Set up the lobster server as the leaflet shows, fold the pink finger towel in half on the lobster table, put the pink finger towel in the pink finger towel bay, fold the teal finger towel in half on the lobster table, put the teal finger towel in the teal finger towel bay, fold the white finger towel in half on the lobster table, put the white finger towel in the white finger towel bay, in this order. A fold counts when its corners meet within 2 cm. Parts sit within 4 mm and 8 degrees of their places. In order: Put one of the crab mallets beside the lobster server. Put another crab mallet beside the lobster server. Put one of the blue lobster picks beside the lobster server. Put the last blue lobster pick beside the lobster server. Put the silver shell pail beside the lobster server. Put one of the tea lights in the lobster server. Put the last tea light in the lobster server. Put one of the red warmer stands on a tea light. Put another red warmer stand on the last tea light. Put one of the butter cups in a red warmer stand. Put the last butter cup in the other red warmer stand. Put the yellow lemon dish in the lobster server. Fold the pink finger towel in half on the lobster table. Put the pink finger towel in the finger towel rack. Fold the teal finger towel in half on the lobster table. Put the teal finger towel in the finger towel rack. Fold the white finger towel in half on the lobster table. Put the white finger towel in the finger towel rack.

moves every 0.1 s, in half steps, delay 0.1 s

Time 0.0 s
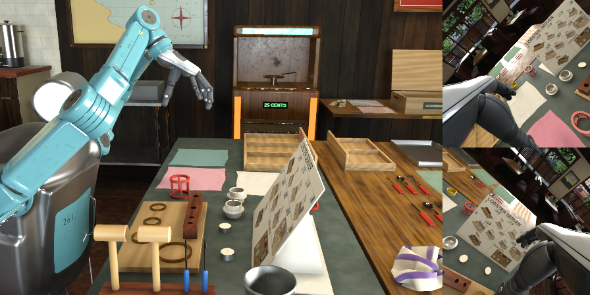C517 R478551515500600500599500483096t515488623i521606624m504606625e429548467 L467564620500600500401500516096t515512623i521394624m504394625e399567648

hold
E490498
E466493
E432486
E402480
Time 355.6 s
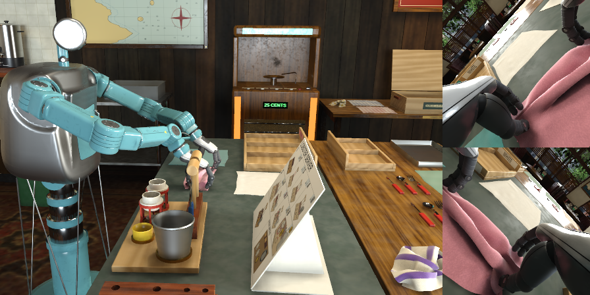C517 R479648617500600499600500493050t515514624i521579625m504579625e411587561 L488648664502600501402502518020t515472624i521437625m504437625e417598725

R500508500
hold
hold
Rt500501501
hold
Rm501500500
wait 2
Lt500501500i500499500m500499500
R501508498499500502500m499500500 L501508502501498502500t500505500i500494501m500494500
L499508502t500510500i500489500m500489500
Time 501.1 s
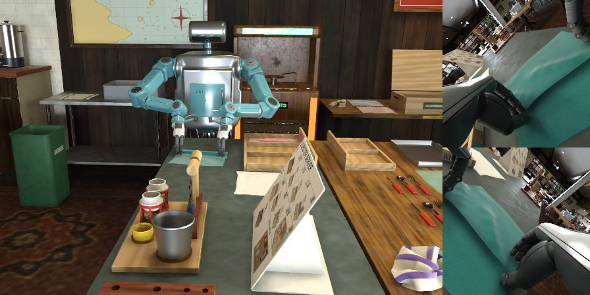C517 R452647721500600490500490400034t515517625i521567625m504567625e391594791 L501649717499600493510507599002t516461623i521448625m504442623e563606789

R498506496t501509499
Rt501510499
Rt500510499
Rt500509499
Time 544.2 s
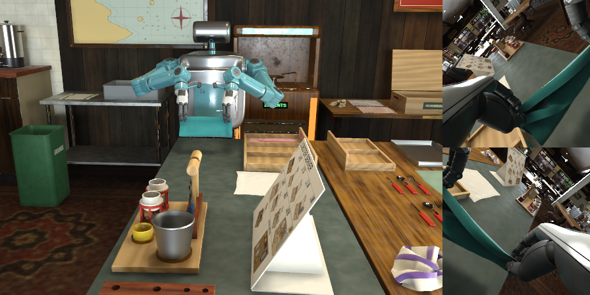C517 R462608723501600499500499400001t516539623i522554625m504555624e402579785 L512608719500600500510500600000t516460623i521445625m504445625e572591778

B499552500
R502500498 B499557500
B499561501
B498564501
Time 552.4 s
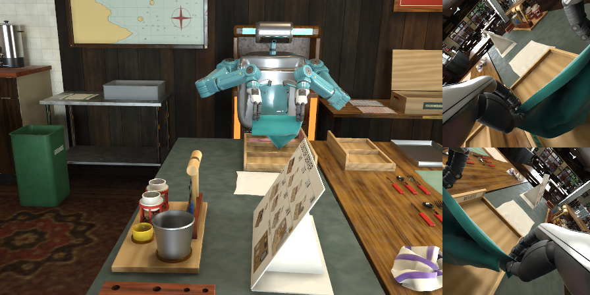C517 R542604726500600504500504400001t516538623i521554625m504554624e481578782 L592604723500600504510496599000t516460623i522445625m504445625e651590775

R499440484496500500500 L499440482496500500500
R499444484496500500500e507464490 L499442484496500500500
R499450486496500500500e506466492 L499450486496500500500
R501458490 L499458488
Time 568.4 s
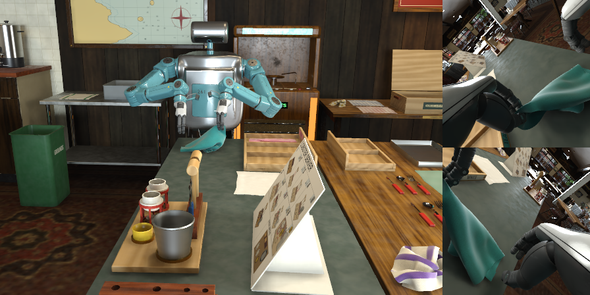C517 R453627746500600501500501400034t515522624i521572626m505571626e385593796 L500623743500600500510500599000t516459623i521445625m504445625e566605788

hold
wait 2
R504504502500502500500t500499501i500501500m500501500
R508510506i500502500m500502500
R515516511500504500500t500499500e512504495
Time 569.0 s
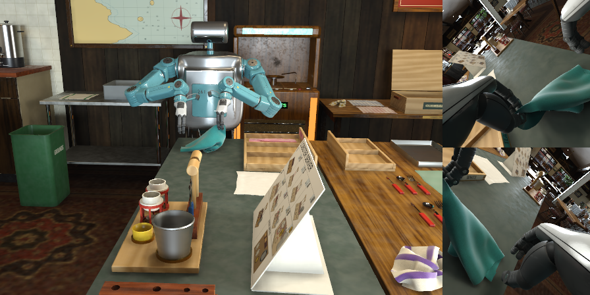C517 R454628746500600501499501400036t515521625i521572626m505572626e386594796 L500623743500600500510500599000t516459623i521445625m504445625e566605788

R521520515498508500500
R525524517498510500500
R527530519500510500500
R525536517500508500500
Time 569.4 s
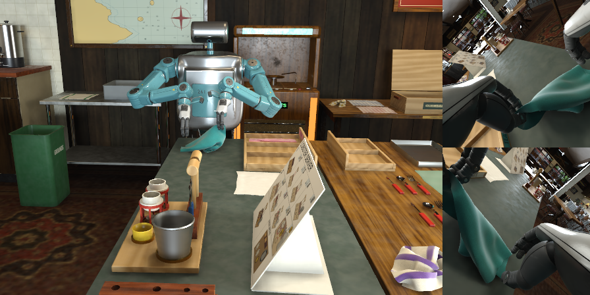C517 R459633750500600500492500400037t515521624i521574626m504573626e391597795 L500623743500600500510500599000t516459623i521445625m504445625e566605788

R519542515500506500500
R511542509
R504538504
R502532502
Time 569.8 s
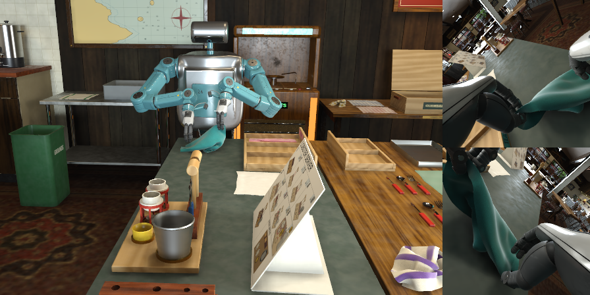C517 R461642752500600500490500401037t515521624i521574626m504573626e393602796 L500623743500600500510500599000t516459623i521445625m504445625e566605788

R502526500
R500520500
R500514500
hold
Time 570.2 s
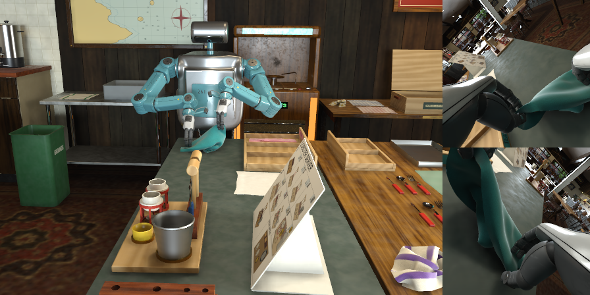C517 R462646752500600500490500401037t515521624i521574626m504573626e393604798 L500623743500600500510500599000t516459623i521445625m504445625e566605788

R500502500
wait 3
R500502500t500503500i500496500m500497500
Rt500505500i500494500m500494500
R500502500t500505500i500494500
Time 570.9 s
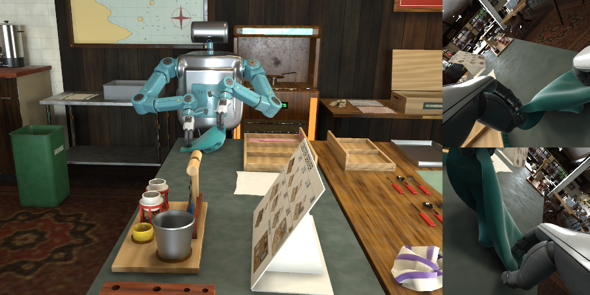C517 R462647752500600500490500401034t515522624i521572626m505572626e393604798 L500623743500600500510500599000t516459623i521445625m504445625e566605788

Rt500505500i500494500m500494500
Rt500504500i500494500m500494500
Rt500504500i500494500m500494500
Rt500504500i500494500m500494500
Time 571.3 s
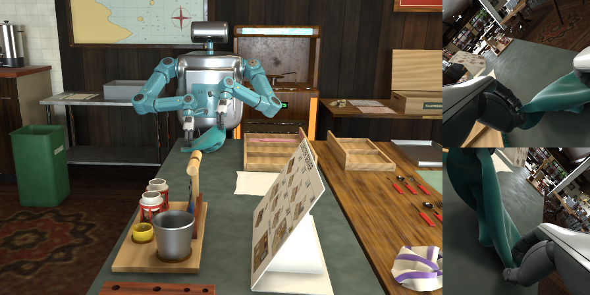C517 R462647752500600500490500401021t515528624i521564626m505564626e393604798 L500623743500600500510500599000t516459623i521445625m504445625e566605788

Rt500504500i500494500m500494500
Rt500504500i500493500m500494500
Rt500505500i500493499m500494499
Rt500505500i500493499m500494499
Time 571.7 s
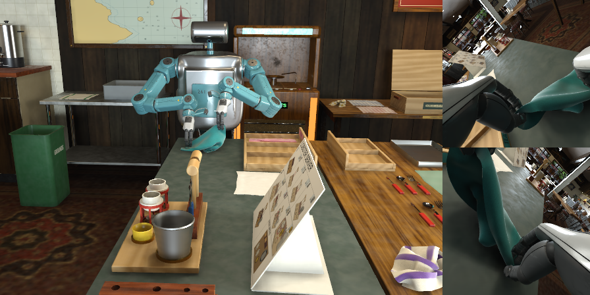C517 R462647752500600500490500401009t515532624i521556626m505556626e393604798 L500623743500600500510500599000t516459623i521445625m504445625e566605788

Rt500505500i500494499m500494500
Rt500505500i500495500
Rt500506500i500495499m500495500
Rt500507499m500495499
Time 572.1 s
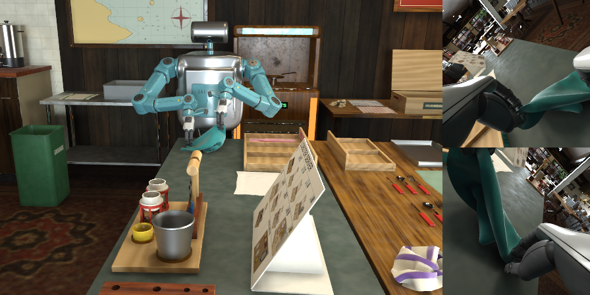C517 R462647752500600500490500401001t515535625i522551626m505551626e393604798 L500623743500600500510500599000t516459623i521445625m504445625e566605788

Rt500507498i499496499m500497499
Rt501514496i498492497m500495497
Rt501519493i498488495m500493496
Rt502521493i498487495m500492496
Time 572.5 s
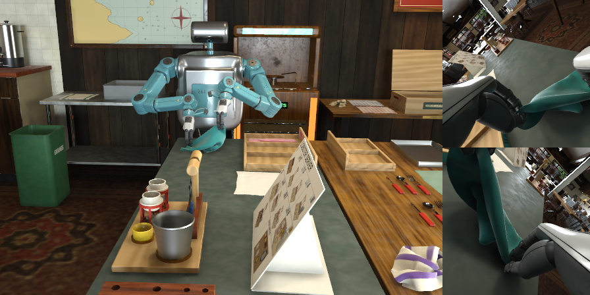C517 R462647752500600500490500401000t515536626i521550625m504550626e393604798 L500623743500600500510500599000t516459623i521445625m504445625e566605788

hold
Rt502522492
hold
hold
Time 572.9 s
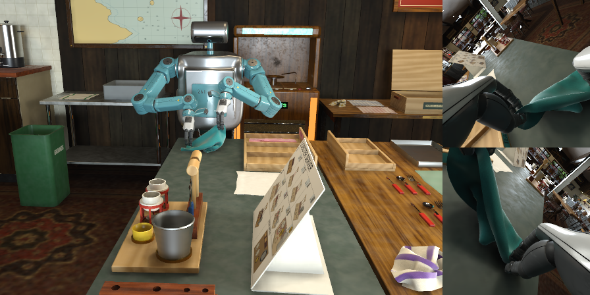C517 R462647752500600500490500401000t515537625i520550625m503548626e393604798 L500623743500600500510500599000t516459623i521445625m504445625e566605788

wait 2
R498496500
R496492498
R494486496
R492480496e494484492
R492478494500498500500
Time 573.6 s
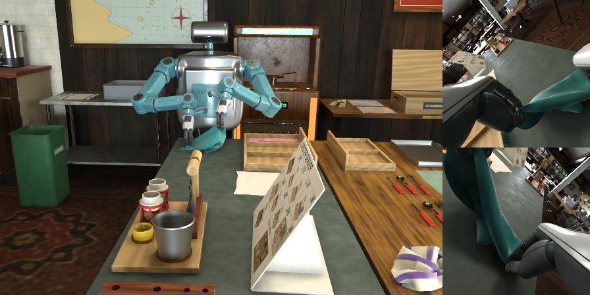C517 R461644752500600500490500401000t515537625i520550625m503548626e392602797 L500623743500600500510500599000t516459623i521445625m504445625e566605788

R490478495
R490478495500496500500
R490480495500494500500
R490480493500494500500
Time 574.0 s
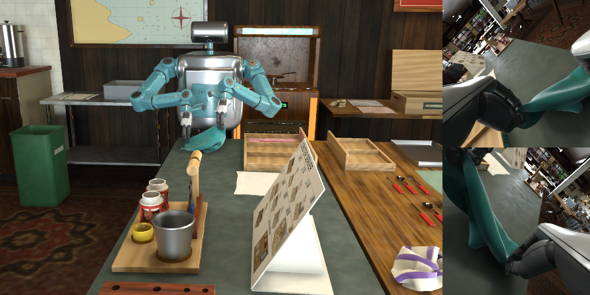C517 R459640751500600500492500400000t515537625i520550625m503548626e390600797 L500623743500600500510500599000t516459623i521445625m504445625e566605788

R490482493500496500500
R492484494500496500500
R494488496
hold
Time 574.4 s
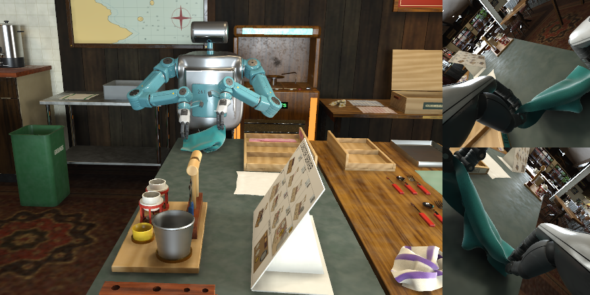C517 R457636749500600500496500400000t515537625i520550625m503548626e388598797 L500623743500600500510500599000t516459623i521445625m504445625e566605788

hold
R500500500
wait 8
R500490498500498500500 L500496498
R498478494 L502492498
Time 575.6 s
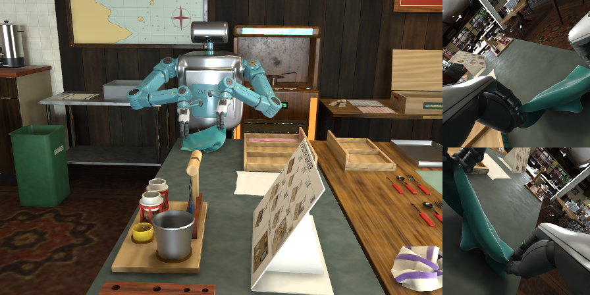C517 R456635749500600500496500400000t515537625i520550625m503548626e388597796 L500623743500600500510500599000t516459623i521445625m504445625e566605788

R495464490500498500500 L504486496
R495454488 L506480494
R497450486500498500500 L506474492e503482490
R497450486500496500500t502520493 L504470492e501480488
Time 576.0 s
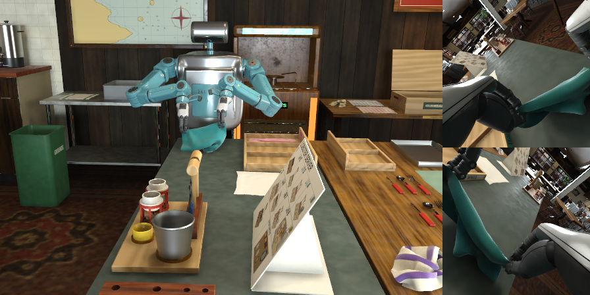C517 R456626747500600500497500400000t515537625i520550625m503548626e387593794 L501618742500600500510500599000t516459623i521445625m504445625e566603786

R497450486 L503466490e499480486
R497452488500498500500 L503462490
R497452488 L503460490
R497452488 L503458490
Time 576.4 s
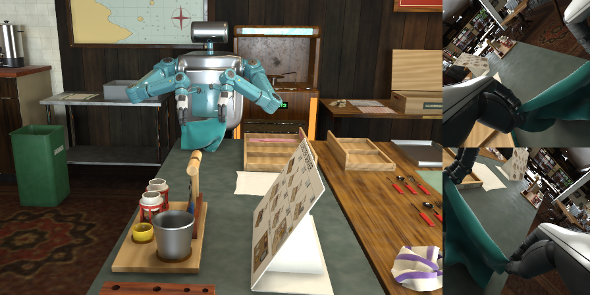C517 R455616744501600500499500400000t515537625i520550625m503548626e388588792 L502611740500600500510500599000t516459623i521445625m504445625e565598783

R499450486e505468484 L503458490e501466482
R501452488 L501458490e507454480
R501450488 L501458490e511450481
R499450490 L502458492e509450484
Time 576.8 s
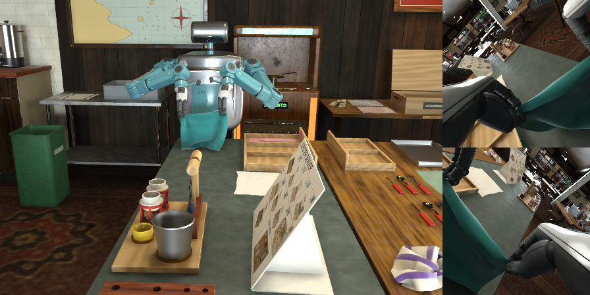C517 R455605741501600500499500400000t515537625i520550625m503548626e389582788 L502602738500600500510500599000t516459623i522445625m504445625e566590779

R499450490 L500458492e509450485
R501450488 L499460490e509450485
R501450488 L501458490e509450487
R499452486 L502460492e508452492
